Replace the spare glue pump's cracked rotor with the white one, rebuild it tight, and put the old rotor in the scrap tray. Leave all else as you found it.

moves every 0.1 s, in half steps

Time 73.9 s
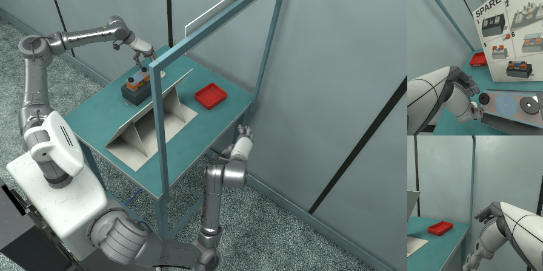C554 R543764443479570568561455565104t509490633i525612635m507613635r489613631e516810341 L446771553500600500400500500035t514476634i525426635m507424635r489456572e348717506

L517496452
L497498451
L480498457t501494500
L467496473t501494500
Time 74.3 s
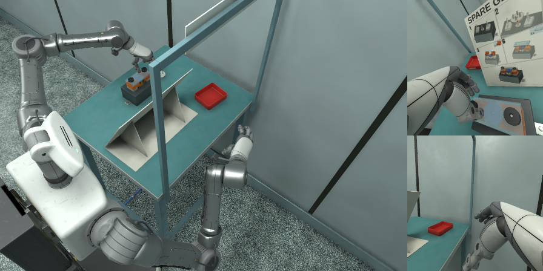C554 R543764443479570568561455565104t509490633i525612635m507613635r489613631e516810341 L445772545500600501400500500037t514477634i525424635m507423635r489456572e344715504

L457496490t500498500
L462498507
L479498522t500501500
L488500534m499504499
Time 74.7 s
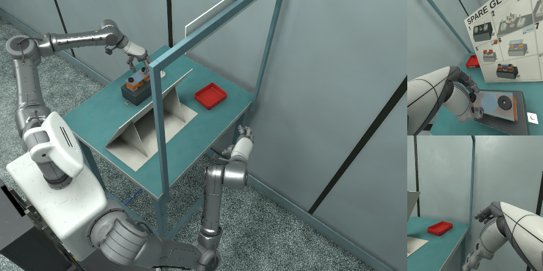C554 R543764442479570568561455565104t509490633i525612635m507613635r489613631e516810341 L439771546501600500400501501040t514475634i525424635m508414637r489456572e339715502

L490502543m498509498e524506511
L492502544m498512497e526502510
L492500544m499512497
L503500531i498511499
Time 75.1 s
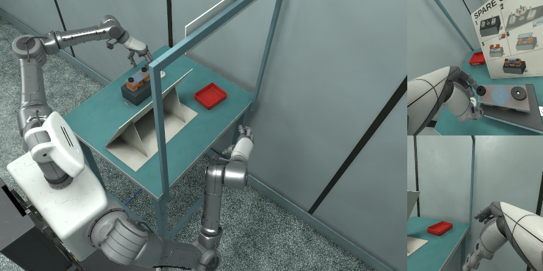C554 R543764443479570568561455565104t509490633i525612635m507613635r489613631e516810341 L438771555500600500400500501039t514476634i526416636m506426634r489456572e344715504

L524500511i498513499m500499501
L540498490i499509498m501497501
L544496474i500501500m501497501
L533496461i501497500
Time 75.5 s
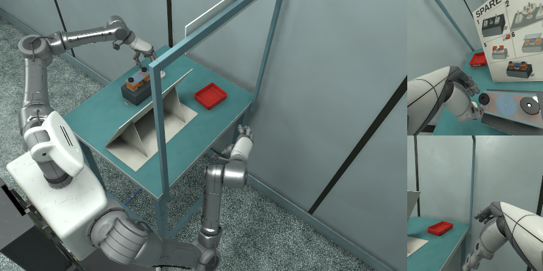C554 R543764443479570568561455565104t509490633i525612635m507613635r489613631e516810341 L446771553500600500400500500035t514476634i525426635m507424635r489456572e349716506

L517496452m500499500
L496498452
L480498457t501493499
L466498470t501493499
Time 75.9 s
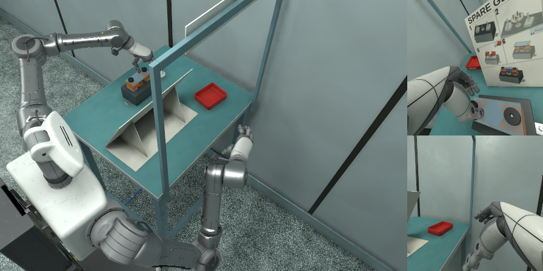C554 R543764443479570568561455565104t509490633i525612635m507613635r489613631e516810341 L444771544500600501400500500036t514476634i526424635m507423635r489456572e344715504

L458498489t500498499
L464498508t500501500
L478498524
L487498536
